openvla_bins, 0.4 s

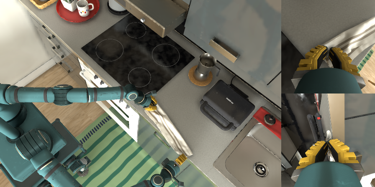R 220 339 1299, 72 -49 49, -17 56 81, 0. L 76 69 1430, 66 39 65, -9 89 -45, 6. Camera 2226, 3 -45 -89

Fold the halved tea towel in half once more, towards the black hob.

130 132 127 128 128 128 0 128 128 128 128 128 128 20
